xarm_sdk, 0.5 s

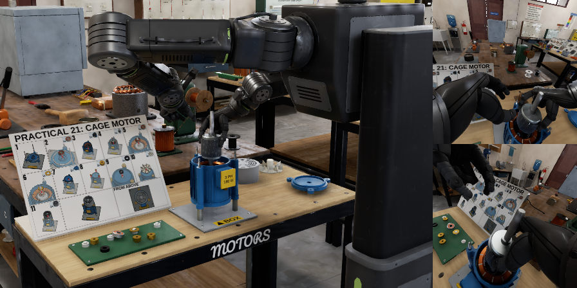R 488 78 983, -16 41 -90, 94 35 0, 52, tips 12 7 105, 19 71 106, 4 72 105, -9 36 47, -18 35 43. L 486 155 1066, 7 -71 -70, -100 -10 0, 30, tips 13 -18 104, 20 -61 105, 5 -60 105, -8 -34 55, -18 -33 50. Base. Camera -808 934 1412, 80 -54 -27, -56 -83 -1
right.set_servo_cartesian([488.4, 77.8, 982.7, -179.8, -26.0, 110.4])
right.set_gripper_position(546)
right.move_thumb(12.3, 7.3, 104.6)
right.move_index(19.0, 71.4, 105.7)
right.move_middle(3.9, 72.0, 105.2)
right.move_ring(-8.9, 35.7, 46.7)
right.move_little(-18.4, 34.9, 43.0)
left.set_servo_cartesian([486.0, 155.4, 1065.7, -180.0, -45.2, -84.5])
left.set_gripper_position(312)
left.move_thumb(12.9, -18.4, 104.2)
left.move_index(19.9, -60.9, 105.2)
left.move_middle(5.2, -60.3, 104.9)
left.move_ring(-8.1, -33.8, 55.2)
left.move_little(-17.9, -33.2, 50.1)
base.move(0.0, 0.0, 0.0)

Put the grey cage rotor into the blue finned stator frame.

right.set_servo_cartesian([489.3, 79.0, 948.5, -179.8, -22.8, 110.5])
right.set_gripper_position(393)
right.move_thumb(15.3, 43.3, 95.6)
right.move_index(17.6, 52.4, 103.4)
right.move_middle(4.8, 54.0, 101.1)
right.move_ring(-9.1, 36.0, 46.4)
right.move_little(-17.9, 34.5, 43.3)
left.set_servo_cartesian([488.7, 120.5, 1031.3, -179.9, -45.2, -84.5])
left.move_thumb(13.0, -18.2, 104.2)
left.move_index(19.8, -61.0, 105.1)
left.move_middle(5.2, -60.6, 104.6)
left.move_ring(-8.1, -33.8, 55.0)
left.move_little(-17.7, -33.3, 50.1)
base.move(0.0, -0.1, 0.0)
